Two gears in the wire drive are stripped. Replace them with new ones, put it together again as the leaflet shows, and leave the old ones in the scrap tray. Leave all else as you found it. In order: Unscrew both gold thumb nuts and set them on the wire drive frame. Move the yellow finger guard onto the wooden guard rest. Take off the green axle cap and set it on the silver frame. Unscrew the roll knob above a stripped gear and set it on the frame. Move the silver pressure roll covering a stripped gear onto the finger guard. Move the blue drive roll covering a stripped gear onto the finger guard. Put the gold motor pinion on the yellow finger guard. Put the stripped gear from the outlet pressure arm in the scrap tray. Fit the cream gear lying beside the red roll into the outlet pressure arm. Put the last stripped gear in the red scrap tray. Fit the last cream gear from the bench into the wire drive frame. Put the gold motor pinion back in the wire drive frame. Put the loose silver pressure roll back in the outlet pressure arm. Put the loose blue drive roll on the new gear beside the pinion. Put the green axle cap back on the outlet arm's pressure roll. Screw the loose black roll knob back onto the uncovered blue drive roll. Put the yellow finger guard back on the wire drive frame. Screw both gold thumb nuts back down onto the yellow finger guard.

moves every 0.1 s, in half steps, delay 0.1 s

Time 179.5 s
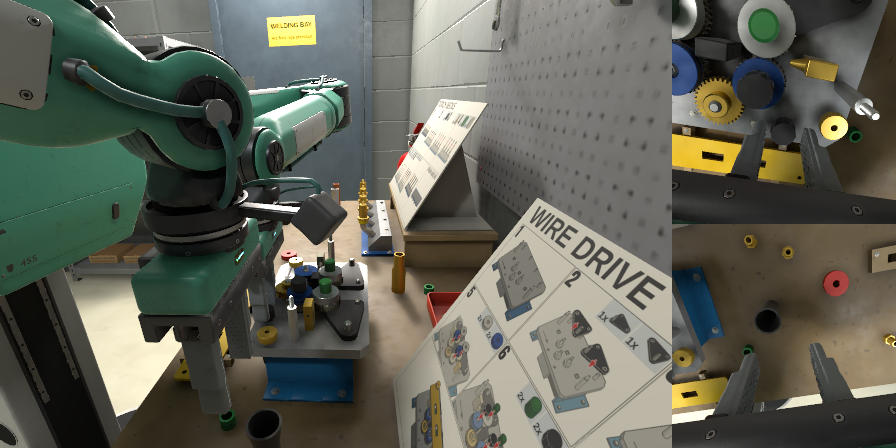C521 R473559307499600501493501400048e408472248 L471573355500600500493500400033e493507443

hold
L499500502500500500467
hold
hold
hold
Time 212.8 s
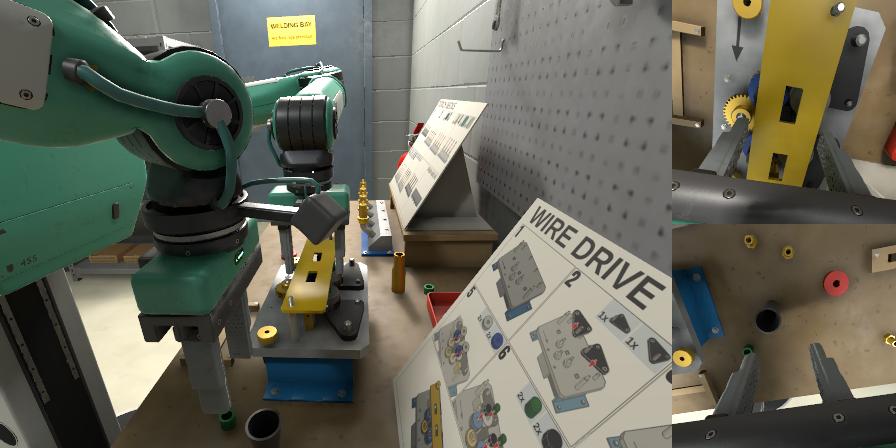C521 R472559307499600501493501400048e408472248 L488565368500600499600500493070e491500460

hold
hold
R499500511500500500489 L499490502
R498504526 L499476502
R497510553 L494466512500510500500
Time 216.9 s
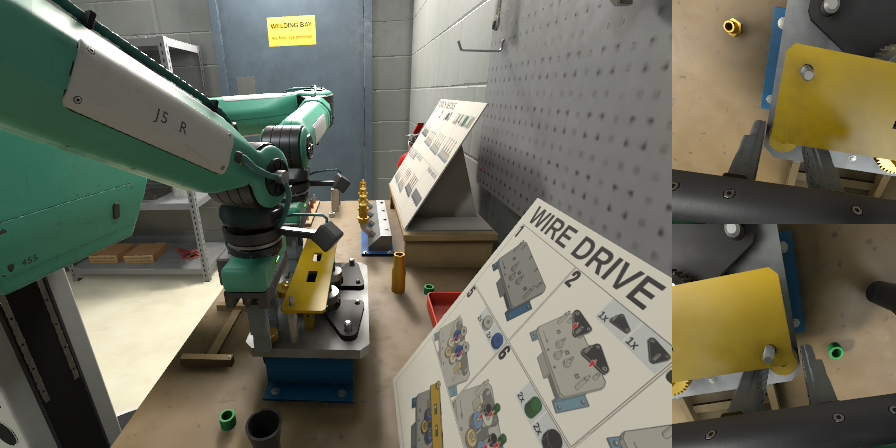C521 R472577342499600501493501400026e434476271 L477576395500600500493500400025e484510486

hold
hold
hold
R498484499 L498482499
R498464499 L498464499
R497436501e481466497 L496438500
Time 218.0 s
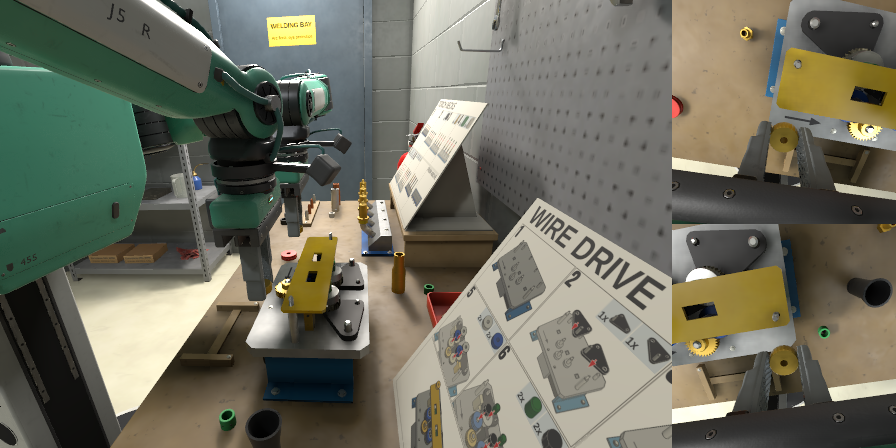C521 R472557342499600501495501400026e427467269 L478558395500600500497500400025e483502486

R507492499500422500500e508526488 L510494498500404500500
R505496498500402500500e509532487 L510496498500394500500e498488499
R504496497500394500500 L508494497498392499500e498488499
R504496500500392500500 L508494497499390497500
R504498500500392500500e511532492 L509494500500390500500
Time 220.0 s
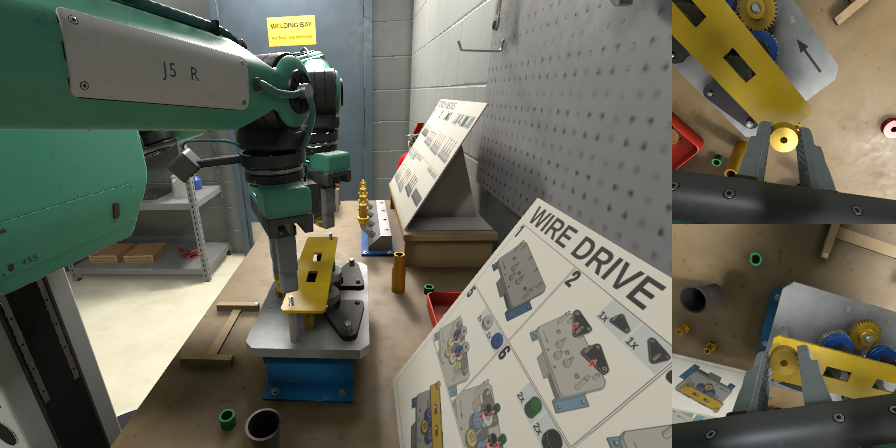C521 R480556342499600500457499590026e433491263 L491556394500600500434500575025e481489485

R503512499 L513506500500450500500
R500506500 L512512499
R497500501500500500500 L505510498
hold
L498500499
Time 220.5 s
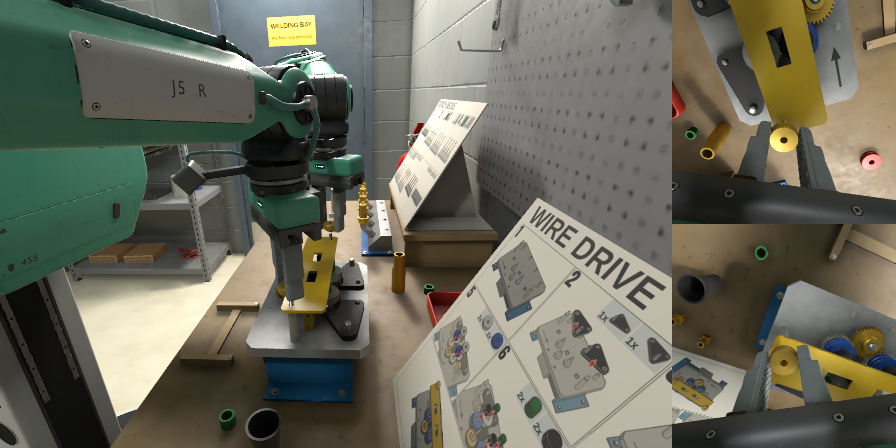C521 R481559342499600500454499589026e434493263 L494558394500600500414500552025e482490484

R498498499
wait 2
R497504501 L496502500501498498500
R496508500 L494506499
R496512498 L494510499
R498512499 L498512499
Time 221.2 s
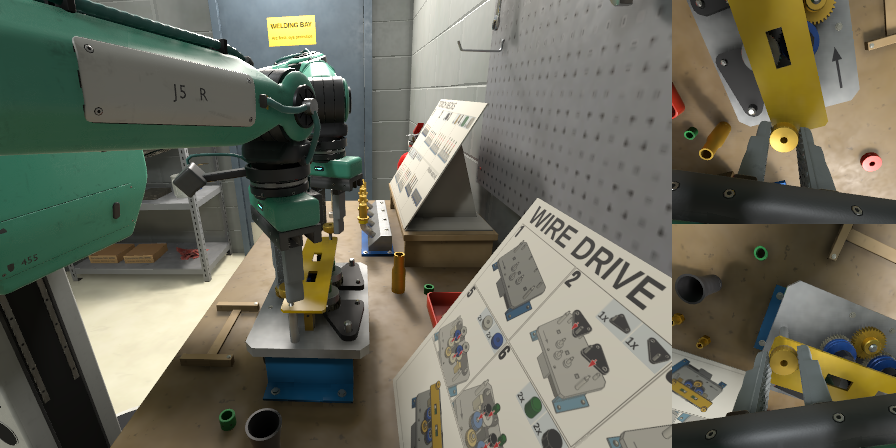C521 R481560342499600500454499589026e434494263 L493559393500600500414500551025e482490484

R498512499 L498512499
R498508499 L498508499
hold
hold
R498504499500550500500e501492503 L498500499499550502500e500504500
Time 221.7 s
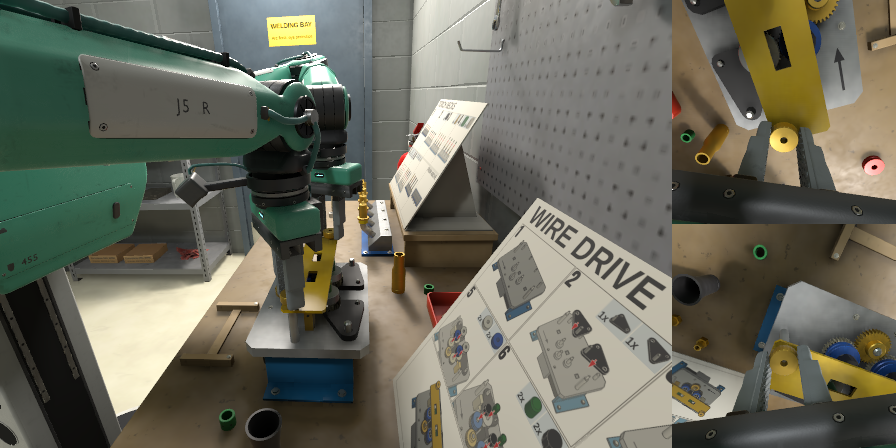C521 R481562342499600500454499589026e434495263 L494561394500600500414500551025e482491483

R498504499500600500500 L498500499499600502500
R498504499500622500500e500484504 L498500499500624500500
R496504498500624500500 L498500499500626500500
R496504498500626500500e498482504 L498502499500626500500
R496504498500626500500 L498502499500624500500
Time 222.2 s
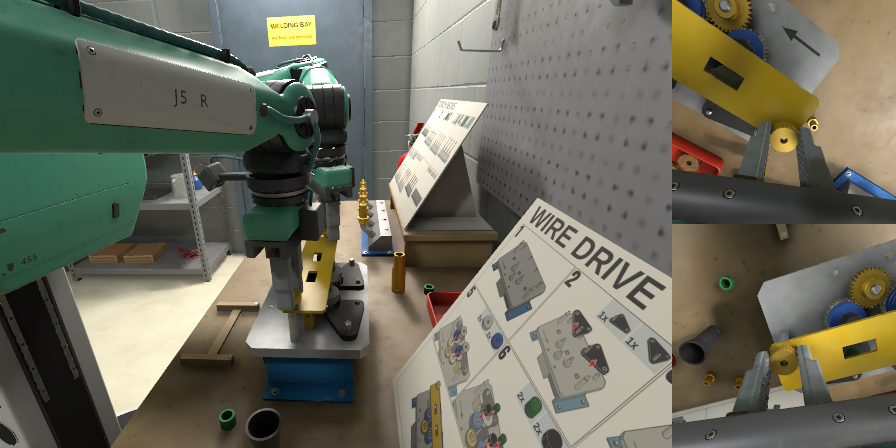C521 R481562342499600500530500595026e434492263 L494561394500600499477501597025e483493484

R496504498500624500500e499486506 L498502499502622501500e504510500
R496504498500626500500 L499502497502624501500
R496504498500624500500e499482506 L497502496502624501500
R496504498500626500500 L497502496500624500500
R496504498500626500500e500480509 L497502496500624500500e504510497
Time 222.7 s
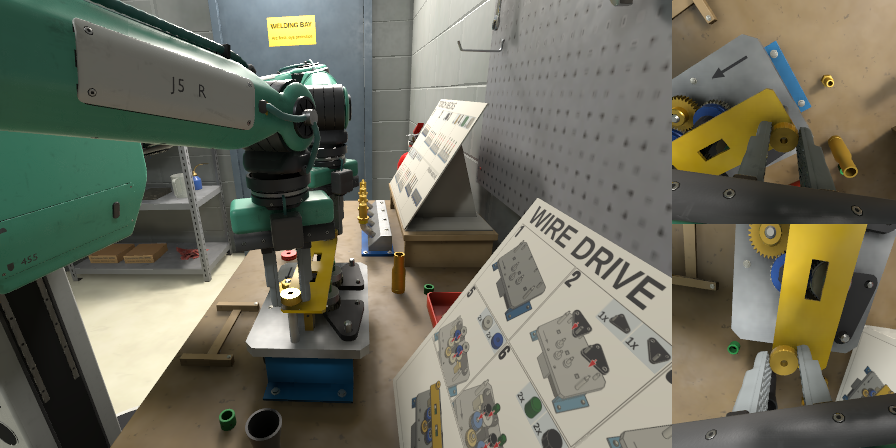C521 R481562342500600500600500504026e434485265 L494561394500600500584500554025e483497485

R496504498500626500500 L497502496500624500500
R496504498500626500500e499476511 L497502496499626502500
R496504500501624498500 L497502496501624503500
R496504500501626498500e498476512 L496502495502624501500e503508495
R496504500502626501500 L496502495500624500500
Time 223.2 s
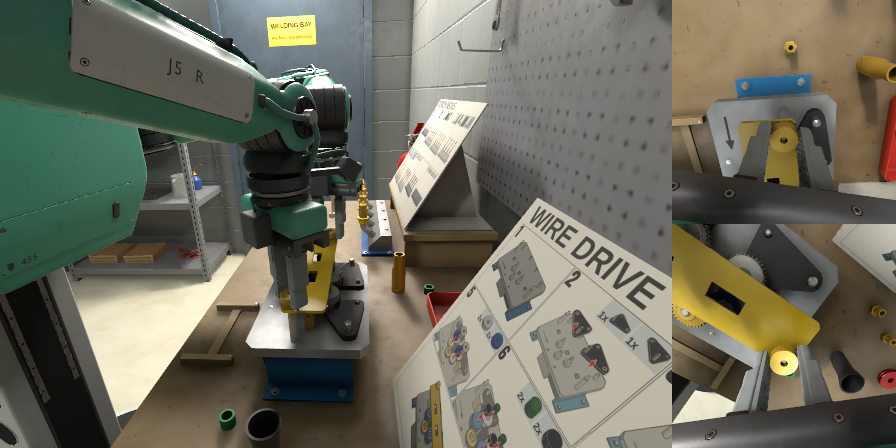C521 R481562342500600500556500417026e433480267 L494561394500600500591500458025e484499485

R496504500502626501500e500472518 L496502495499626502500
R496504500502624501500 L495502497499624502500
R496504500500624500500e499472520 L495502497499624502500e504508497
R496504500500626500500 L495502497501626503500
R497504501503626499500e500470522 L495502497502624501500
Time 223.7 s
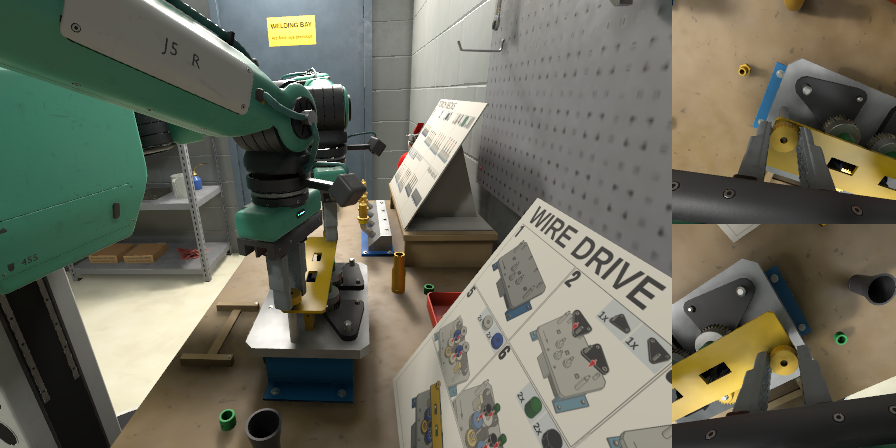C521 R481562342500600500450500414026e432473271 L494561394501600500502500400025e484501485

R497504501503626499500 L495502497502624501500
R498504499500626500500e499466529 L495502497502624501500
R498504499500618500500 L495502497502618501500
R498504499501576498500 L495502497502576501500
R498502499501530498500 L495502497502528501500
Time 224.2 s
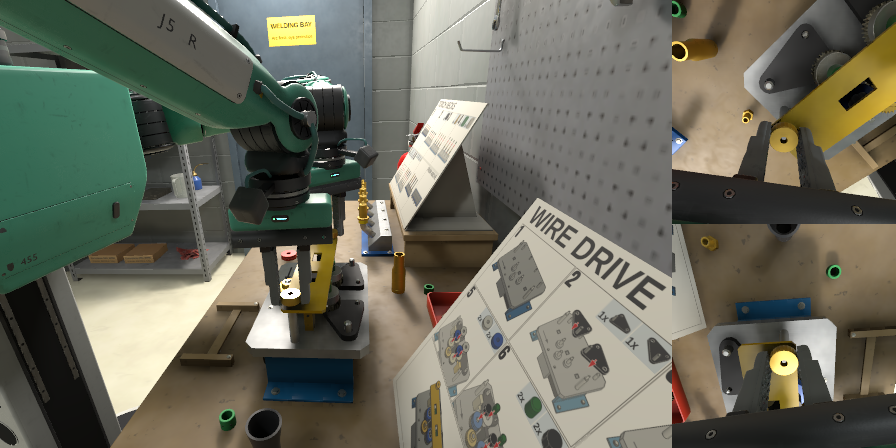C521 R481562342499600500401499514026e430463277 L494562394501600499408500461025e484503485

hold
hold
R498504499500500500510 L495502497500500500510
R498504499500500500507 L495502497500500500508
hold
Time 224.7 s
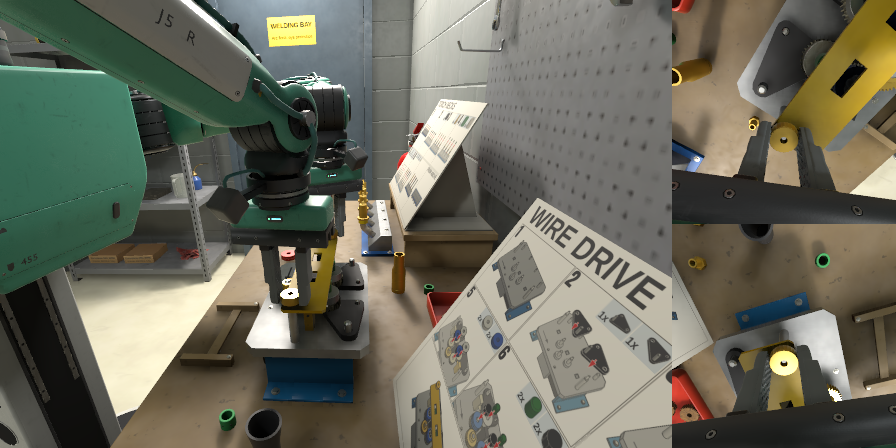C521 R481562342499600500402499519027e430463278 L493562394501600499406500466033e484504485

hold
R497496501501492498500 L497496501500492500500
R496496500500450500500e503514490 L497496501500450500500e501492498
R496498498500404500500 L500498500500404500500
R498500499500382500500e508540475 L500498500500380500500
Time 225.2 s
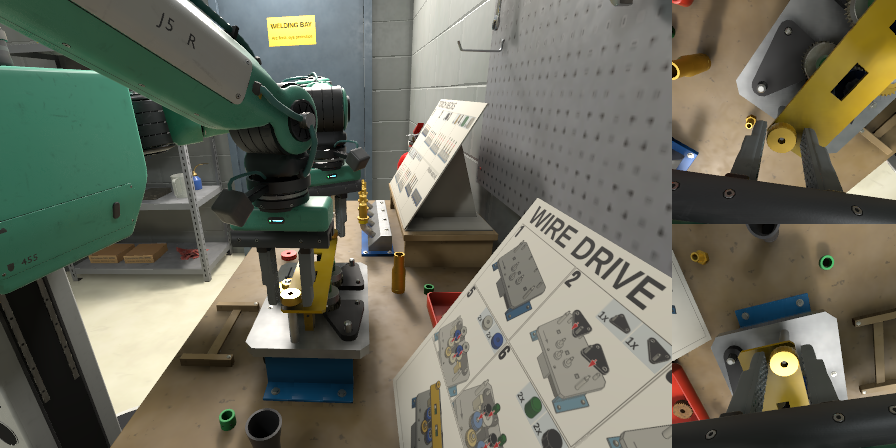C521 R481563342499600500400499505033e431464277 L493562394500600500412500453033e484503485

R499500497500378500500 L498498499500378500500
R498498499500376500500e508538480 L498498499500376500500e500490496
R496498498500376500500 L496498498500376500500
R496498500500376500500e507534486 L496498498499376497500
R497500501500376500500 L497498501499376497500
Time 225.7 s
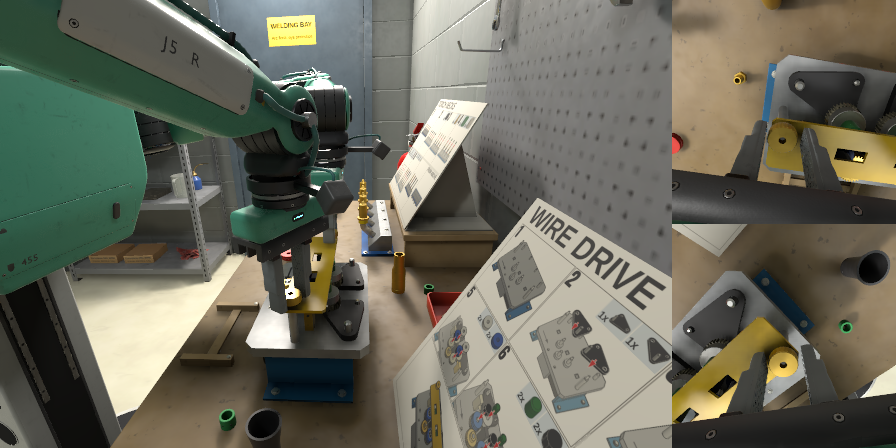C521 R481563342499600501450500413033e432473270 L494562393500600500502500400033e484501484

R499500502500376500500e506532488 L499498502500376500500e499490497
R498500499498378499500 L497498501500376500500
R498498499498378499500e506528489 L498496499498376499500
R498498499500378500500 L498498499498378499500
R497498501500376500500e505526491 L498498499500376500500
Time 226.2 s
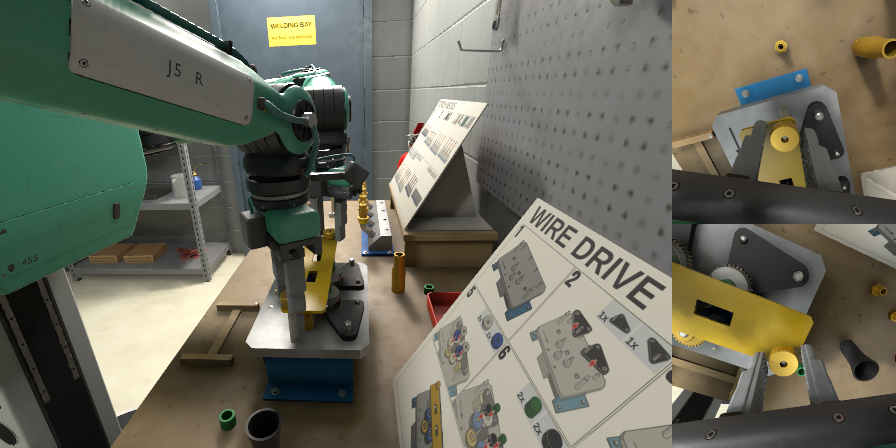C521 R481563342500600500556501417033e433481267 L493562393500600500591500459033e483499485

R498500499500376500500 L498498499500376500500
R497498501500376500500e505522496 L498496499501376498500e499488497
R498500499500376500500 L497498501501376498500
R497498501498376499500e505520496 L496498500500376500500e499488497
R496498498498376499500 L498498499498376499500
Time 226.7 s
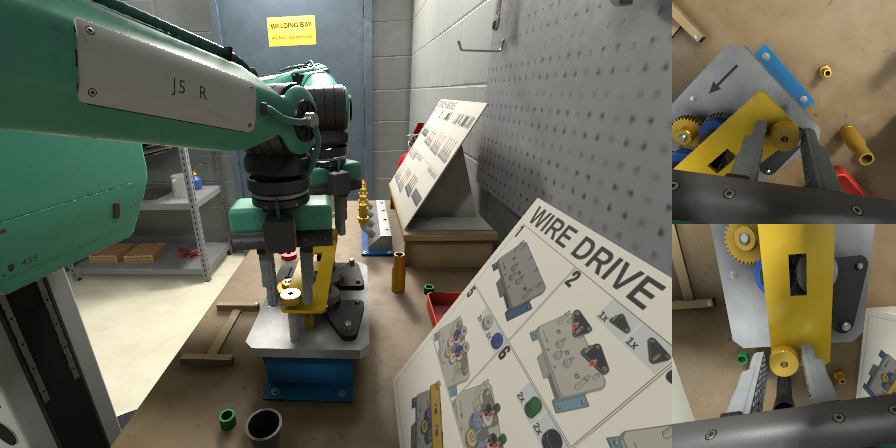C521 R481563342499600501599501515033e434487264 L494562393500600500576500565033e483496484

R497498501500376500500e504518497 L500498500499376497500
R498500499500376500500 L497498501501376498500
R498498499501376498500e502518496 L498498499500376500500e499486493
R496498498500374500500 L498498499500376500500
R498498499500376500500e502516496 L498496499500376500500
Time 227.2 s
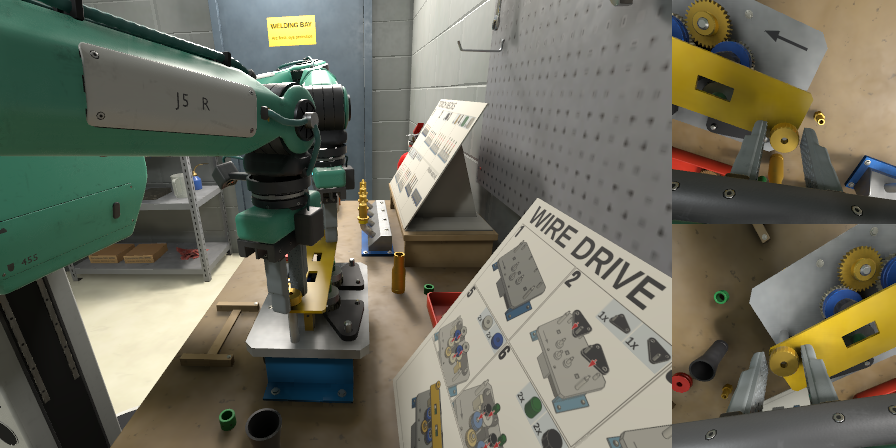C521 R481563342499600500529500596033e434492263 L493562393500600499475501597033e483494484

R497498501500386500467 L497496501500384500467
R497498501500426500500 L497498501500426500500
R498500499500472500500 L497500501500472500500
hold
R498500499500508500500 L498500499501508498500
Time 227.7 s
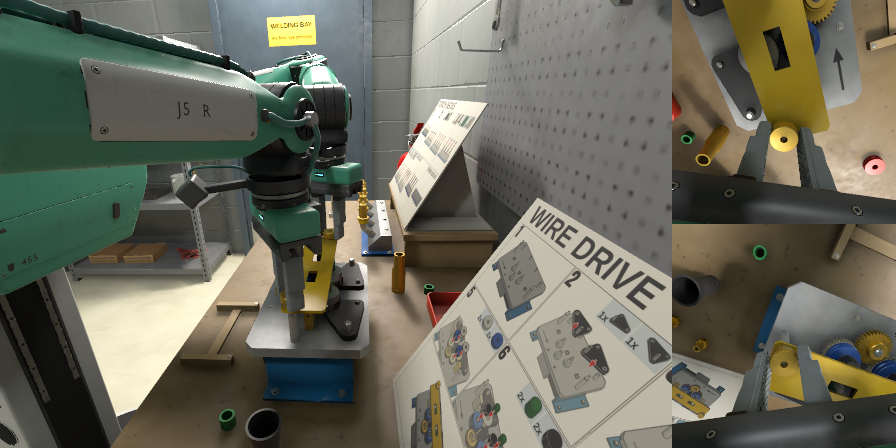C521 R481562342499600500454499589026e435495262 L494561394500600499414500551026e482491484

R498500499500550500500e501494503 L498500499500550500500
R498500499500596500500 L498500499500596500500
R498500499500618500500e500484504 L498500499500620500500e503510499
R498500499500622500500 L498500499500624500500
R498500499500624500500e501484507 L498500499500624500500
